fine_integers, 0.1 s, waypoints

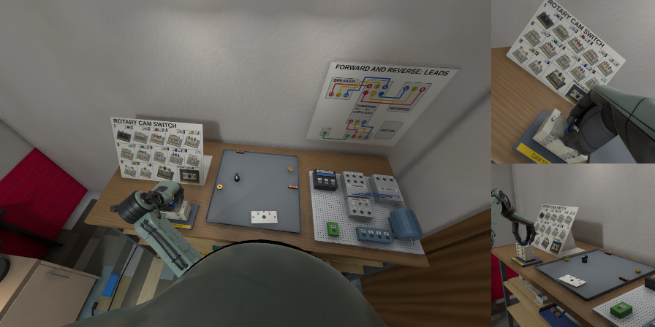R 397 385 100, 0 0 -100, 100 9 0, 19, tips 20 37 149, 27 74 150, 5 77 150, -16 69 146. Base. Camera 103 16 833, 60 13 -79, 21 -98 0
39681,38457,9997,-21222,-23130,-3,1938,2012,3681,14886,2742,7387,15017,466,7670,15003,-1598,6932,14551,0,0,0

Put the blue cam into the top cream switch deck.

39682,38459,10015,-21221,-23132,-4,1966,2020,3666,14837,2716,7424,14989,486,7695,14944,-1597,7074,14551,77,-3,-1
